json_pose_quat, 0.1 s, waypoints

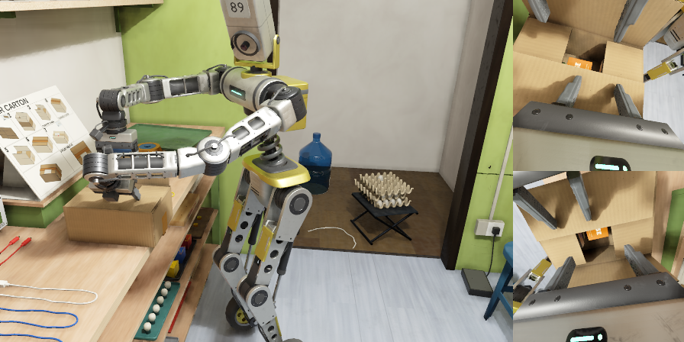R 518 26 185, 0 0 -100, 82 -57 0, 90. L 524 107 133, -40 -58 -70, -82 57 0, 60. Base. Camera 733 1264 675, -45 -81 -38, -88 48 1
{"right": {"position": [0.518, 0.026, 0.185], "rotation": [0.000, -0.885, -0.466, -0.002], "gripper": 0.090}, "left": {"position": [0.524, 0.107, 0.133], "rotation": [0.341, 0.430, -0.817, 0.178], "gripper": 0.060}, "base": [0.000, 0.000, 0.000]}

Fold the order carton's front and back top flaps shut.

{"right": {"position": [0.518, 0.017, 0.213], "rotation": [0.001, -0.886, -0.463, 0.001], "gripper": 0.066}, "left": {"position": [0.525, 0.108, 0.129], "rotation": [0.336, 0.432, -0.819, 0.173]}}
